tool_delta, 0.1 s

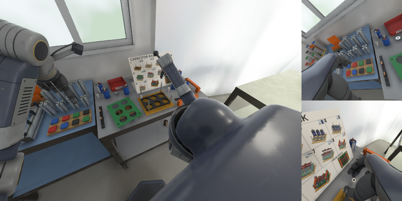R 100 416 683, -27 91 32, 76 0 65, 29, tips 15 25 124, 23 69 125, 7 69 125, -10 41 66, -22 39 59. L -331 267 303, 0 100 0, 74 0 -67, 96, tips 15 12 123, 21 -106 124, 4 -106 125, -13 -107 122, -28 -104 102. Base. Head -48 45. Camera 594, 0 71 71, 100 0 0

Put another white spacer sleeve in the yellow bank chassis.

R474533531494503511499t500500500i500500500m500500500r500500500l500500500 L500500500 B500500500
